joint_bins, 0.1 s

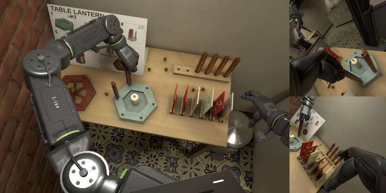R joints 112 53 -131 127 44 -30 71, 464 -112 309, 3 18 -98, 84 53 12, 81, tips 13 -10 103, 18 89 104, 3 90 105, -11 90 102, -24 88 86. L joints 79 59 -103 71 131 -74 -108, 478 342 207, 0 0 -100, 29 96 0, 10, tips 13 -25 105, 20 -47 105, 6 -49 106, -8 -35 53, -18 -33 48. Torso joints 879. Base. Camera 117 97 1063, 31 15 -94, 42 -91 0

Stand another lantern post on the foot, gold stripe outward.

128 128 128 128 128 128 128 255 128 128 128 128 128 128 128 128 128 128 128 128 128 128 128 128 128 128 128 128 128 128 0 128 128 128 128 128 128 128 128 128 128 128 128 128 128 128 128 128 128 128
